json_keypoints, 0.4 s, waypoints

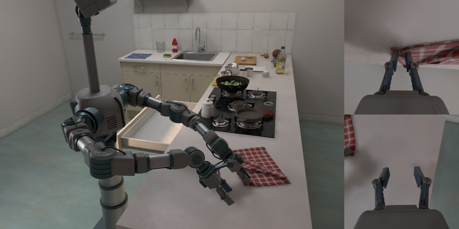R 710 -249 1045, 60 16 -79, 25 -97 0, 60. L 756 26 932, 62 10 -78, -18 98 -1, 19. Base. Camera 823 -1124 1792, -32 85 -42, 94 34 -4
{"right": {"points": [638.5, -267.3, 1139.3, 700.2, -209.7, 1045.1, 720.5, -287.3, 1045.0]}, "left": {"points": [681.9, 13.9, 1025.5, 752.6, 45.7, 931.9, 759.5, 7.0, 932.2]}, "base": [0.0, 0.0, 0.000]}

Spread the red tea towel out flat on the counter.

{"right": {"points": [638.8, -267.1, 1139.5, 700.5, -209.6, 1045.1, 720.7, -287.2, 1045.1]}, "left": {"points": [682.4, 14.3, 1022.8, 753.5, 39.5, 928.7, 758.1, 15.3, 928.9]}, "base": [0.1, -0.1, 0.000]}
